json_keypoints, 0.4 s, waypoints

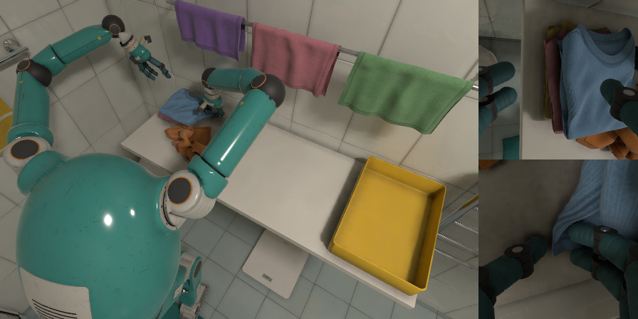R 589 -99 882, 27 19 -94, 30 92 27, 17, tips 0 -18 145, 12 17 146, -12 17 146. L 620 121 1010, 20 -40 -90, -27 -90 34, 70, tips 0 44 146, 12 -43 147, -12 -43 147. Base. Camera -203 -448 1667, 58 17 -79, 26 -97 -2
{"right": {"points": [556.5, -122.1, 995.3, 583.2, -116.3, 876.9, 594.3, -82.1, 887.0], "thumb": [0.0, -17.7, 145.3], "index": [11.5, 16.6, 146.2], "middle": [-11.5, 16.9, 146.5]}, "left": {"points": [596.2, 168.3, 1117.6, 608.1, 80.5, 1025.1, 632.7, 161.2, 995.0], "thumb": [0.0, 44.0, 145.7], "index": [11.5, -42.9, 146.9], "middle": [-11.5, -42.7, 146.6]}, "base": [0.0, 0.0, 0.000]}

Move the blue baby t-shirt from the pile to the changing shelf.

{"right": {"points": [557.3, -118.4, 994.6, 585.5, -108.3, 878.0, 591.4, -89.8, 882.8], "thumb": [0.0, -6.0, 140.9], "index": [11.5, 7.7, 143.3], "middle": [-11.5, 7.7, 143.4]}, "left": {"points": [596.6, 169.8, 1116.7, 608.2, 80.2, 1025.8, 632.8, 161.1, 994.1], "thumb": [0.0, 44.4, 145.8], "index": [11.5, -42.3, 146.9], "middle": [-11.5, -43.2, 146.7]}, "base": [-0.2, -0.2, -0.001]}
